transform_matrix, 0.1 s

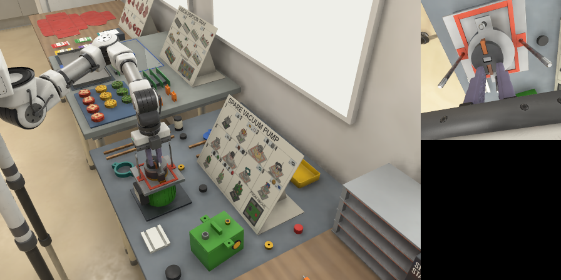R 559 -204 189, 0 0 -100, 100 -1 0, 20. Base. Camera 300 -1105 953, 37 71 -60, 88 -48 -3
matrix: 0.006 1.000 0.000 0.559 1.000 -0.006 0.001 -0.204 0.001 0.000 -1.000 0.189; gripper: 0.020
base: 0.000 0.000 0.000

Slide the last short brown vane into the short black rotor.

matrix: 0.007 1.000 0.000 0.558 1.000 -0.007 0.001 -0.204 0.001 0.000 -1.000 0.193
